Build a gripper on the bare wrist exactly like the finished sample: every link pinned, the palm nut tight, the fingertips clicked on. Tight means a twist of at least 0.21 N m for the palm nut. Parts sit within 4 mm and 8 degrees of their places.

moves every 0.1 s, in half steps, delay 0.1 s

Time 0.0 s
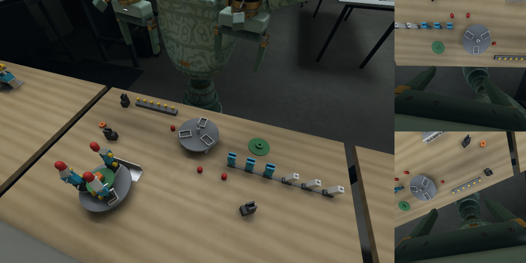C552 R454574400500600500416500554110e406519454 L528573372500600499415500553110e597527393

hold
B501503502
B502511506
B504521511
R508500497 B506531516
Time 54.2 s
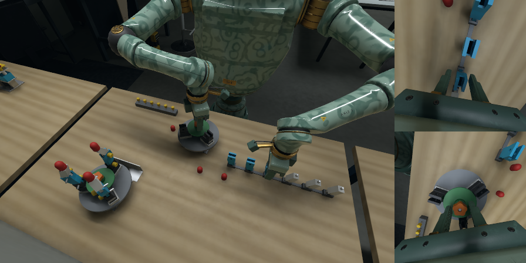C552 R499629363499600500545501411040e440568402 L560644321500600498534502594042e622564347

R501498502500384500500
R501498502500382500500
R500498500500384500500
R500500500500384500500
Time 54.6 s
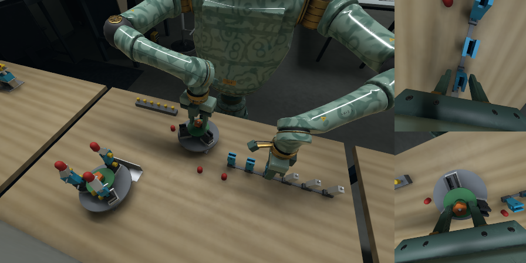C552 R499629363499600500598501478040e440561401 L560644321500600498534502594042e622564347

R499500503500386500500
R499498503500384500500
R501498502500384500500e503480497
R500498500502384499500
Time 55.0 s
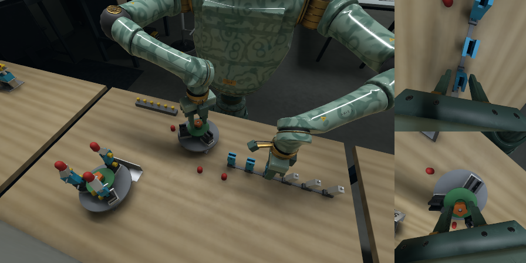C552 R499629363499600499579501562040e440555400 L560644321500600498534502594042e622564347

R500498500502384499500
R500498500500384500500
R501498502500382500500
R501500502500386500500
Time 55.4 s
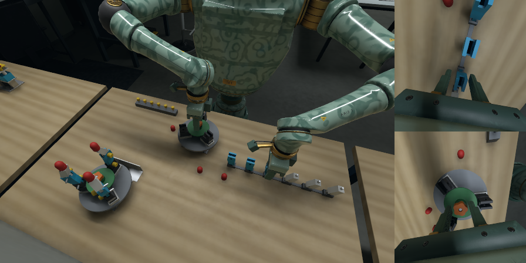C552 R499629363499600499502501600040e442550400 L560644321500600498534502594042e622564347

R501500502500384500500
R500498500500392500500
R500498500500434500500
R500498500500478500500
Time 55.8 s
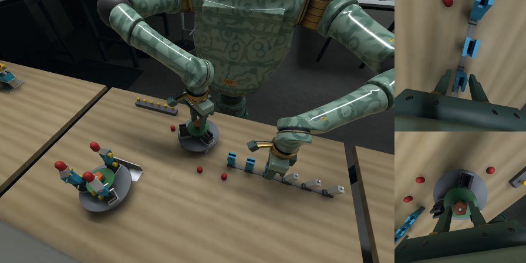C552 R499629363500600499435501576040e443546399 L560644321500600498534502594042e622564347

R501500502
R501500502500500500500
R501500502500508500460
R501498502500550500500
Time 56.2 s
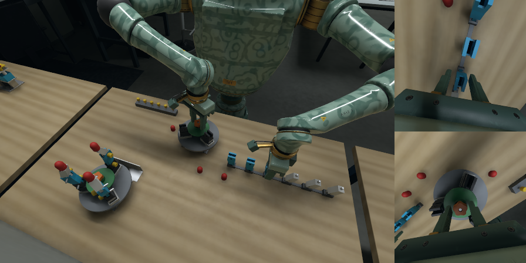C552 R499629363500600499435500576029e443546399 L560644321500600498534502594042e622564347

R501498502500594500500
R501498502500614500500
R500498500500616500500
R500498500500616500500
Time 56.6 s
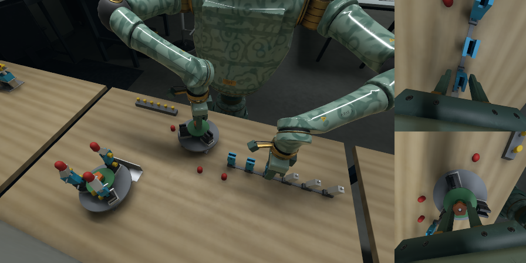C552 R499629363499600500508501600029e442550400 L560644321500600498534502594042e622564347

R500498500500616500500
R500498500500616500500
R501498502500618500500
R501498502500618500500
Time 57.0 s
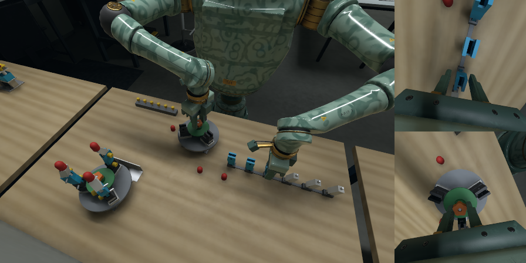C552 R499629363499600500583501556029e441555400 L560644321500600498534502594042e623564347

R499498503500614500500e492534507
R499498503498614501500
R499498503498616501500
R499498503500616500500
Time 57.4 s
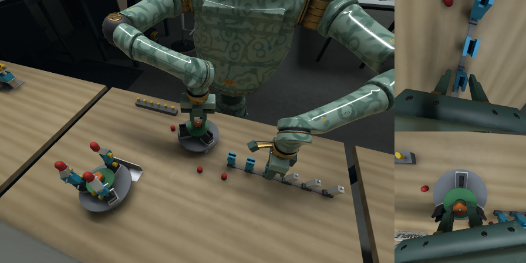C552 R499629363499600500596501472029e439562401 L560644321500600498534502594042e623564347

R501498502500616500500
R501498502500616500500
R501498502500616500500
R501498502500616500500
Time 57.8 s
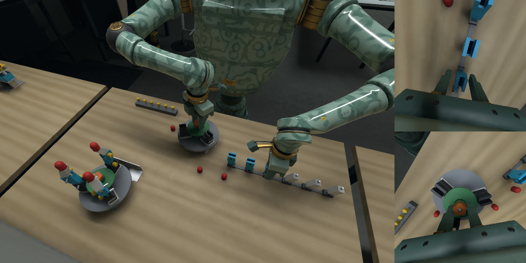C552 R499629363499600500538500408029e439569403 L560644321500600498534502594042e622564347

R501498502500616500500
R501498502500616500500
R501498502499606498500
R501498502499568498500
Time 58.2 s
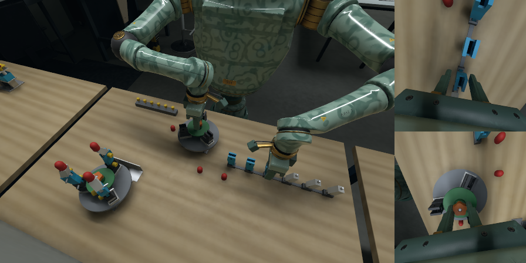C552 R499629363499600500455500411029e440576404 L560644321500600498534502594042e622564347

hold
hold
hold
R501498502500500500500
R501498502500492500511
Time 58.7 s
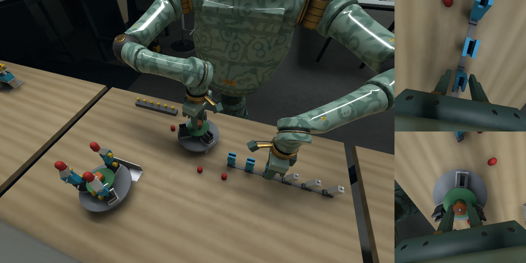C552 R499629363500600500446500416029e440577405 L560644321500600498534502594042e622564347

R501498502500454500500
R501498502500412500500
R500498500500394500500
R500500500500390500500
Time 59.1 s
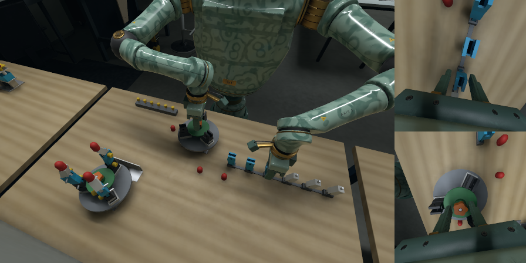C552 R499629363499600500498500400040e440572403 L560644321500600498534502594042e622564347

R501500502500390500500
R501498502500390500500
R501498502500390500500
R500498500500390500500
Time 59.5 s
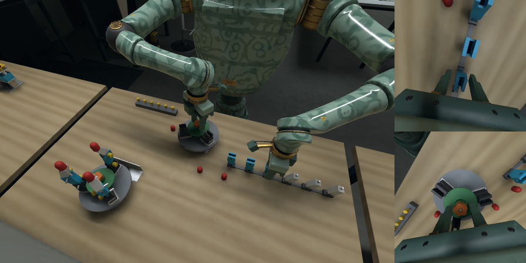C552 R499629363499600500573501432040e439565402 L560644321500600498534502594042e622564347

R500498500500392500500
R500498500500394500500
R501498502500392500500
R501498502500390500500
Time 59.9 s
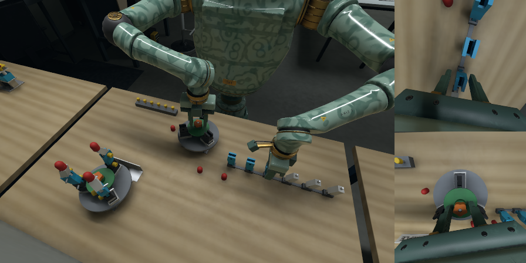C552 R499629363499600500600501508040e440559401 L560644321500600498534502594042e622564347

R500498500500392500500
R500498500500392500500
R501500502502392499500
R501500502502392499500
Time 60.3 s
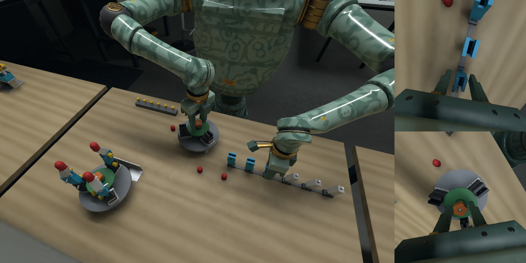C552 R499629363499600500561501579040e441553400 L560644321500600498534502594042e622564347

R500498500500390500500
R500498500500390500500
R501498502500392500500
R501498502500390500500
